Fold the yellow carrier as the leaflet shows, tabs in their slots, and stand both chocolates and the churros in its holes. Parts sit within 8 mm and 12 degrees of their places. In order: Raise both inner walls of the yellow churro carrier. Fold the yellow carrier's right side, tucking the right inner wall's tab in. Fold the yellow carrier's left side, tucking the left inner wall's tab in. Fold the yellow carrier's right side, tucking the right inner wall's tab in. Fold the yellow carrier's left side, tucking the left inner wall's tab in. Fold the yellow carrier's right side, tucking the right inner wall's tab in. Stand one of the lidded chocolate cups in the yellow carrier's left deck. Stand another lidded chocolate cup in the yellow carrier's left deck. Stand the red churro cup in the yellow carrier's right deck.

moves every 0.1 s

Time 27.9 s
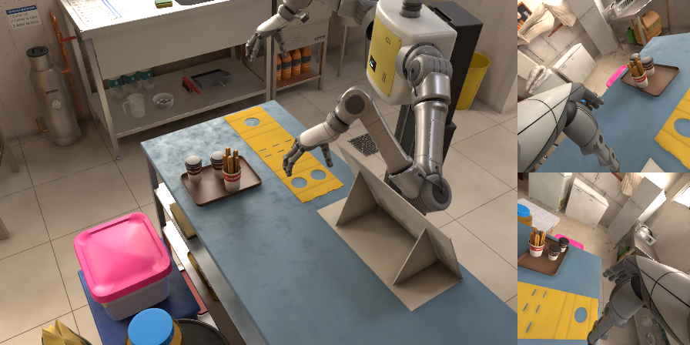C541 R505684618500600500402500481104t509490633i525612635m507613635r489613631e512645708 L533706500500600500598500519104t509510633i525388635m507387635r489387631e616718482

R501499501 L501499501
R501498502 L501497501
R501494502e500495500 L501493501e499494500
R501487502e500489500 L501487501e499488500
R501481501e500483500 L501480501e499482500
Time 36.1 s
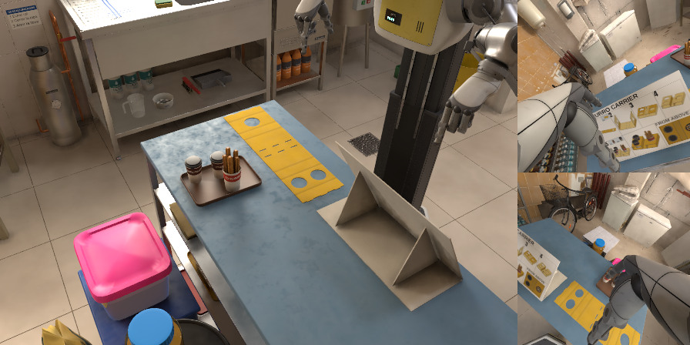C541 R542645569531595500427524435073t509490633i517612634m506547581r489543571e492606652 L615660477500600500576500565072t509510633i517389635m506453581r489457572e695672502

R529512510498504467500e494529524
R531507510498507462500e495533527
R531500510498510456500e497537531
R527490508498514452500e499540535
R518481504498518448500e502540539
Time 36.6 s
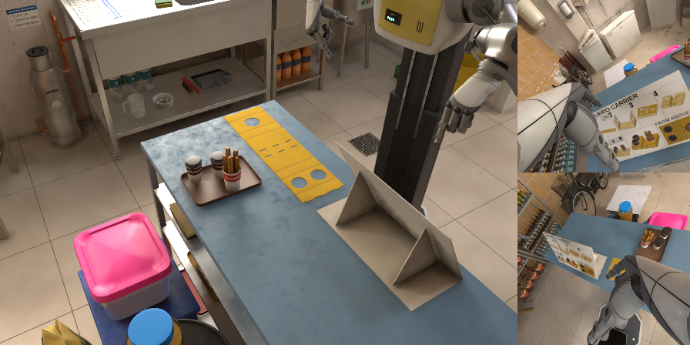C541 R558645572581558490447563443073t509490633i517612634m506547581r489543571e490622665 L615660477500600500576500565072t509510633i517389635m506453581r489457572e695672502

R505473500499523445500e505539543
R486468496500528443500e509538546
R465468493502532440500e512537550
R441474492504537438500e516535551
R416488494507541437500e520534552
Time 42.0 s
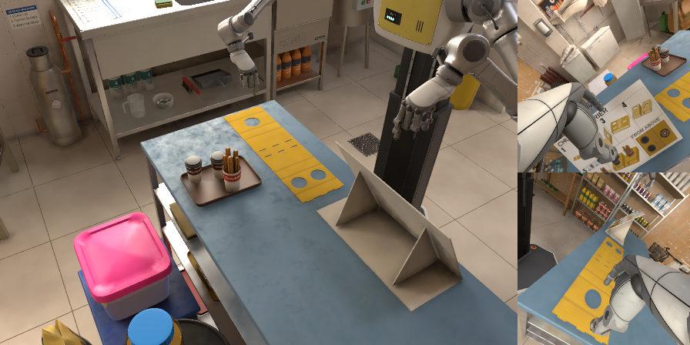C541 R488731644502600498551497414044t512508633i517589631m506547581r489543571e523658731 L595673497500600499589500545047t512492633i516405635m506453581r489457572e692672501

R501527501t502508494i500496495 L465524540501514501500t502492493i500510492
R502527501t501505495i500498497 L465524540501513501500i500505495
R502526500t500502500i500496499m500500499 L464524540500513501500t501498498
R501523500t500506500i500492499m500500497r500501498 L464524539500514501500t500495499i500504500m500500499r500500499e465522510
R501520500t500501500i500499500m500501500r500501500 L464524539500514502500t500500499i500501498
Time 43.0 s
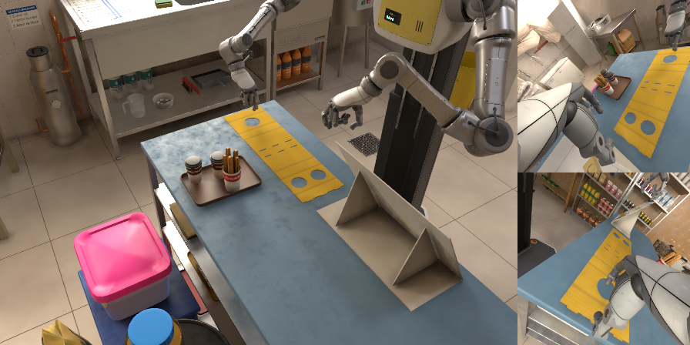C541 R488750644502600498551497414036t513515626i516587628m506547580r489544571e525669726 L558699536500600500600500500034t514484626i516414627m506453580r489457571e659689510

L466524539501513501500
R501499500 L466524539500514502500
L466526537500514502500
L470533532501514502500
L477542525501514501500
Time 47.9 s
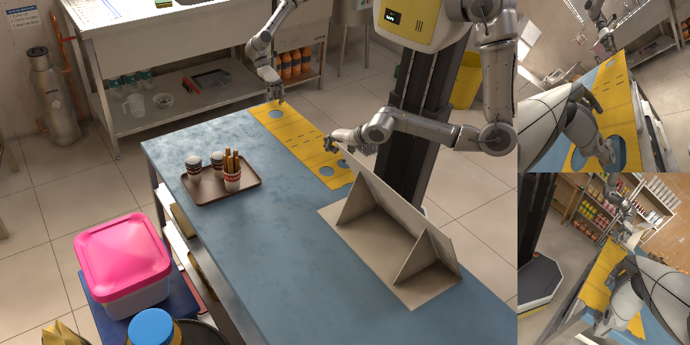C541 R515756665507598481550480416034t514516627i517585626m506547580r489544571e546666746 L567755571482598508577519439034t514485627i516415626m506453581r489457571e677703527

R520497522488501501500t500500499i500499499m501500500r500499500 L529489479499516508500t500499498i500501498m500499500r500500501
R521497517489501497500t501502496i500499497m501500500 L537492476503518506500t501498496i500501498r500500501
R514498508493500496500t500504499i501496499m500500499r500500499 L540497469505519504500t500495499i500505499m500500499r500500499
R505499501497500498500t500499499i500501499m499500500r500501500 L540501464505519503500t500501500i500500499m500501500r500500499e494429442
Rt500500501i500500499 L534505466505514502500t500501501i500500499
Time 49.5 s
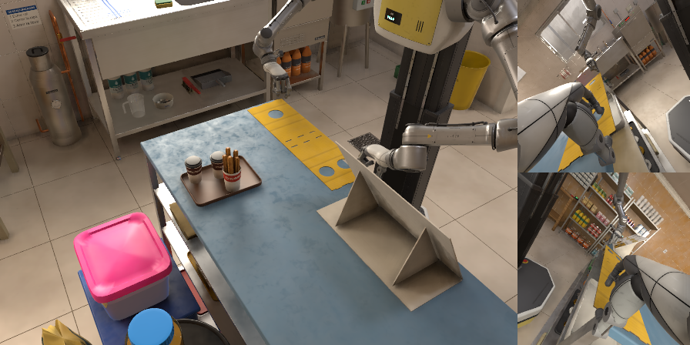C541 R522755670509594468548468418030t514519622i516583623m507547580r489543572e556667751 L591755553477595522549531418030t514481622i517418623m506453580r489457572e683668496

hold
hold
R498509501495499498500 L501510500505500503500
R497517501491499495500 L500519501509499506500
R500516497492499495500 L497517506509499506500
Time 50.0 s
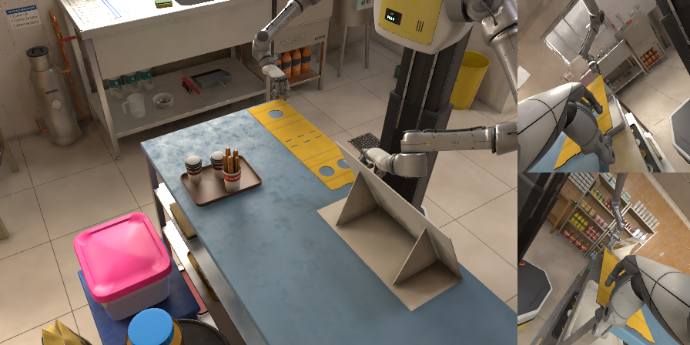C541 R521759670512592462548461421030t514519622i516583623m507547580r489543572e557672748 L591759553473592528548538421030t514481622i517418623m506453580r489457572e684674500

R505508492496499497500 L495508509505499503500
R509503488 L493503513e491507503
R510500486501500501500 L493500514499500499500e486500497
R507495489507500504500 L494496511493501496500e477483484
R505490492512500507500e490475512 L496491507487500493500e468467474
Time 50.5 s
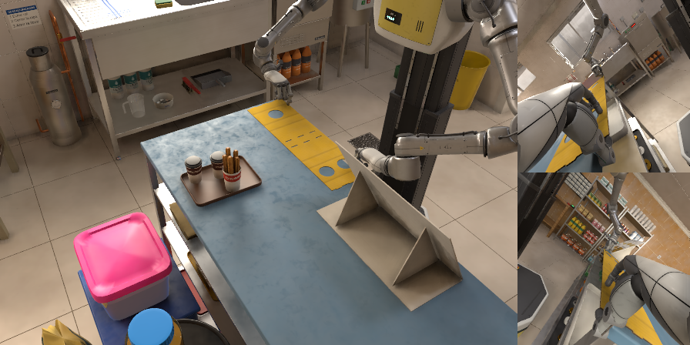C541 R524761664513592463548461421030t514519622i516583623m507547580r489543572e557675746 L587761559473592529548539421030t514481622i517418623m506453580r489457572e679676500

R504487496514500509500 L498487504486500492500e475470479
R502487497512501508500 L498485504489500494500e491489493
R495491495507501505500 L493491499492500496500e494501500
R486496492503500503500 L485496493495500498500e485501499
R474499488501500501500i500499500 L471499486e470494495
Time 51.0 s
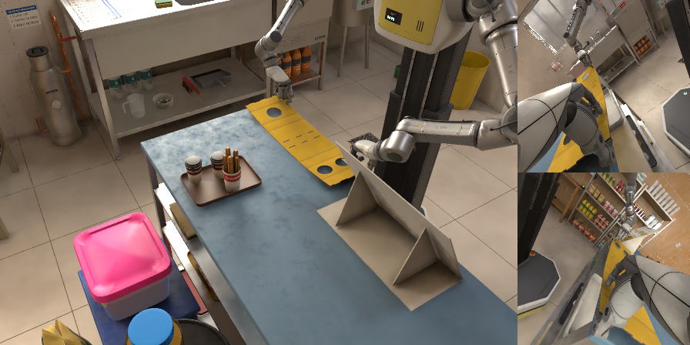C541 R522757663503598478551480416030t514518622i516583623m507547580r489543572e550665749 L585757558482598513551520416030t514482622i517417623m506453580r489457572e671669495

R466499485501501501500 L463500483t500499500i499500500
R468499485 L466500484
R478499490 L476499489
R491499495 L489498495
R499498499t500501500
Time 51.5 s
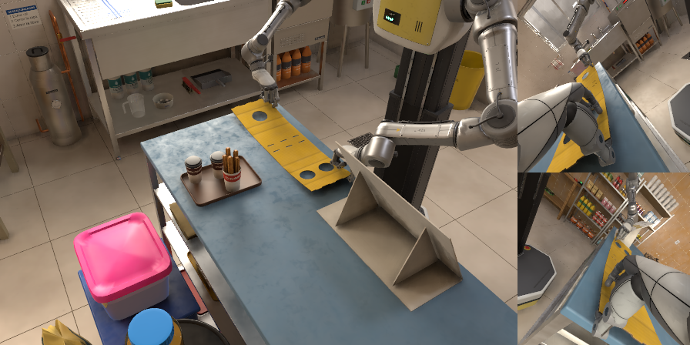C541 R508757656502598479550481416030t514518622i516582623m507547580r489543572e543670742 L569757551483598512550519416030t514481622i516417623m506453580r489457572e657666493

hold
R501499500500500500500
hold
hold
hold
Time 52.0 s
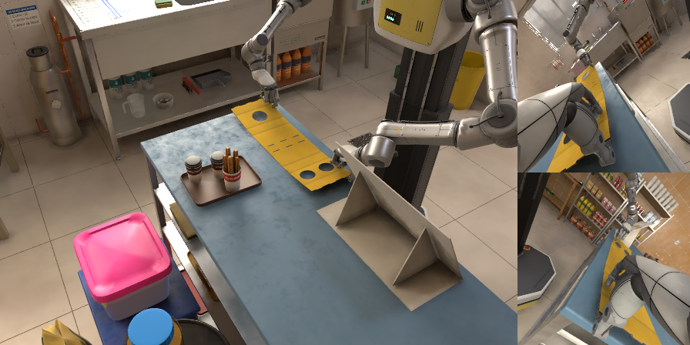C541 R508757656502598479550481416030t514519622i516582623m507547580r489543572e543670742 L569757551483598512550519416030t514481622i516417623m506453580r489457572e657666493

hold
R503500499506500504500t500501500 L501501502494501496500
R503501497512500507500 L499502505488501493500
R504500494514500508500 L497501507486500492500
R504499493513500508500i500501500 L497500507487499493500
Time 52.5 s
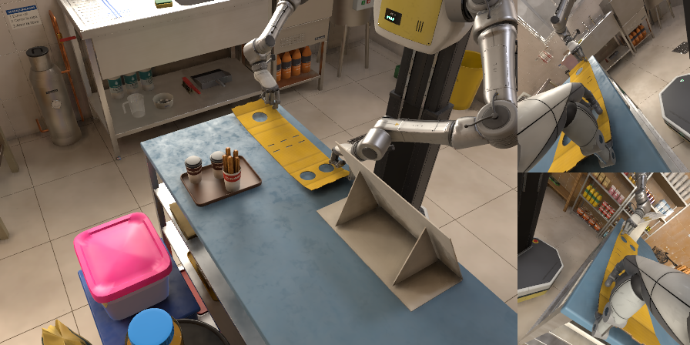C541 R508757656496600492551495414030t514517622i517581622m507547580r489543572e540667742 L569757552491600500551505414031t514483622i517419622m506453580r489457572e654668495

R505499493512500508500i500502501 L497500507488500494500i500498502
R506500492512500508500i499504502 L496500508488500494500t500496500
R507499491512500508500t501504500i499505503 L495498509487500493500i499495503
R507497489513500508500t501505500i499507503 L495497511486500492500t501495500i499493503
R507497487513500507500t501507499 L494497512487500493500t501494499i498492502
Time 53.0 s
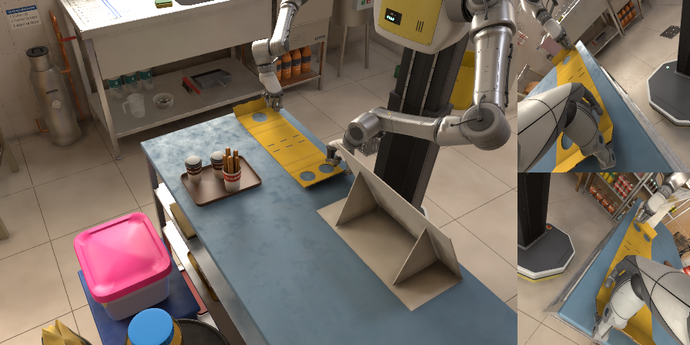C541 R510757653483598512550519416032t514515623i517579623m507547580r489543572e538669739 L568757554502598479550481416032t514485623i517421623m506453580r489457572e646672498

R506499485511500506500i499508502 L493499513489500494500t501492499i498492502
R506500485t502509499 L493500513i499492502
R506500485501500501500i499507502 L494500514498501499500t502491499
R505500486496500499500t502508499i499508502 L494501512503501502500i499492502
R505501487493500497500 L495502511506500504500t502492498
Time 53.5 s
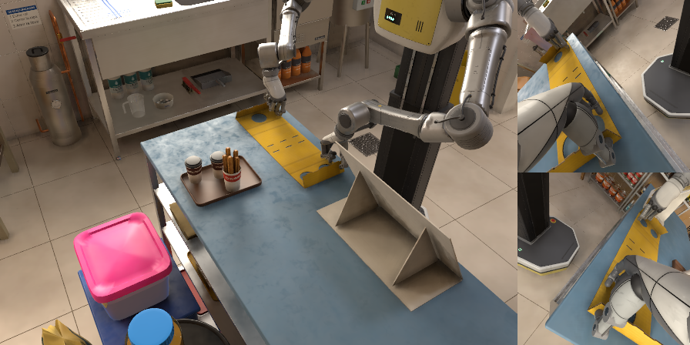C541 R512756647479596519549527417031t514518623i516582624m507547580r489543572e537674734 L565756560506596472549473417031t514483623i516418624m506453580r489457572e639675502

R503502490494500497500t501507498 L497502508506500503500i499492501
R501501494496499497500t501504499i500501500 L499501505504500502500t501496500i500499501
R498498501496499497500t500504500i500496500 L502499498504500502500t500496500i500503500
R495495507495500497500t500505500i501493499m500500498r500500498 L506496492505500503500t500494500i501507499m500500498r500500498
R493496513495500499500t500504500m500500497r500500497 L509496487504501504500t500495500m500500497r500500497
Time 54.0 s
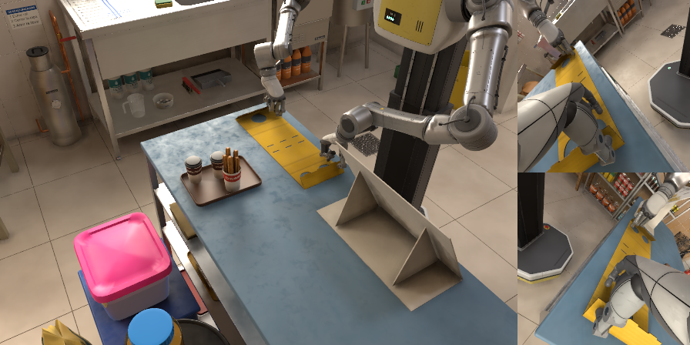C541 R511756646484598510551517415028t515520622i516581624m507547580r489543571e537672736 L564756560502598480551482416028t515480622i516419624m506453580r489457571e643675501

R493498515496500500500t500505499i501495498m500500497r500500497 L510498486502501504500t500495499i501505498m500500497r500500497
R494501514497500501500t500505499i500496499m500500498 L510501487501500503500t500496499i500503499m500500498
R495502511498500502500t500506499i500496499m500500498r500501498 L509503489500500502500t500495499i500504499m500500498r500499498
R497502509t500506499i500495499m500500498r500501498 L506503492499501502500t500494499i500505499m500500498
R498501507499499502500t500507499i501494499m500500498r500501498 L505501493499501502500t500493499i501506499m500500498r500499498
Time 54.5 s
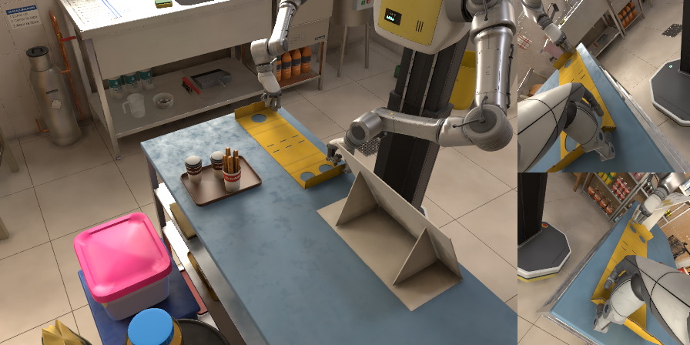C541 R508756652482598505551514415017t516527621i518574622m507547576r489544567e538667740 L568757554497598482550486415018t516474621i518426622m506453576r489456567e650673498

R498499505t500507499i501494499m500500498 L504499494499500502500t500493499i501506499m500500498
R498498505t500507499i501494499m500500498r500500498 L504498495t500493499i501506499m500500498r500500498
R498498505t500508499i501494499m500500498 L505499495t500492499i501506499
R499499504t500508499i501494499 L504499495t500492499i501506499
R501500500t500508499i501494499 L501501499t500492499i501507499
